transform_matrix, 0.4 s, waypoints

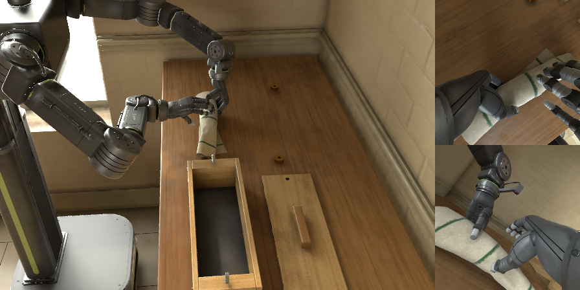R 515 -29 76, 68 17 -71, 72 -1 69, 68, tips 13 -1 105, 18 80 105, 3 80 106, -11 80 102, -23 78 91. L 536 31 45, -69 -28 -67, -71 8 70, 19, tips 13 -20 105, 18 -53 106, 4 -50 106, -10 -44 102, -23 -45 92. Base. Camera 474 -1210 893, 6 78 -62, 100 -8 0
right matrix: -0.112 0.723 0.682 0.515 0.985 -0.009 0.171 -0.029 0.130 0.691 -0.711 0.076; gripper: 0.068; thumb: 0.013 -0.001 0.105; index: 0.018 0.080 0.105; middle: 0.003 0.080 0.106; ring: -0.011 0.080 0.102; little: -0.023 0.078 0.091
left matrix: 0.139 -0.708 -0.693 0.536 -0.958 0.082 -0.276 0.031 0.252 0.702 -0.666 0.045; gripper: 0.019; thumb: 0.013 -0.020 0.105; index: 0.018 -0.053 0.106; middle: 0.004 -0.050 0.106; ring: -0.010 -0.044 0.102; little: -0.023 -0.045 0.092
base: 0.000 0.000 0.000

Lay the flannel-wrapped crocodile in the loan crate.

right matrix: -0.102 0.777 0.621 0.516 0.985 -0.008 0.172 -0.029 0.138 0.629 -0.765 0.079; index: 0.017 0.079 0.105; little: -0.024 0.080 0.089
left matrix: 0.163 -0.712 -0.683 0.537 -0.939 0.101 -0.330 0.033 0.304 0.695 -0.652 0.052; gripper: 0.004; thumb: 0.013 -0.030 0.103; index: 0.018 -0.045 0.104; middle: 0.004 -0.048 0.105
